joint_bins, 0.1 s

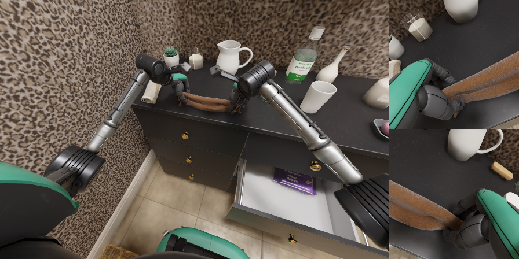R joints 60 10 -52 86 23 -81 56, 595 43 877, -1 18 -98, 100 0 -1, 14, tips 18 30 125, 21 59 126, 4 59 126, -12 52 122, -27 53 109. L joints 38 32 -16 99 36 -80 24, 597 231 877, 0 -19 -98, -100 -1 0, 12, tips 18 -34 124, 21 -62 126, 4 -60 126, -12 -55 122, -27 -55 110. Torso joints 222. Base. Head 18 42. Camera 144 26 1267, 60 23 -77, 31 -95 -5

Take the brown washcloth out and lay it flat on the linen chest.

128 128 128 127 128 129 128 1 128 127 128 128 129 128 128 129 128 128 129 128 128 128 128 128 128 127 126 127 128 128 0 128 129 128 128 127 128 128 127 129 128 127 128 128 127 128 128 128 128 128 128 128
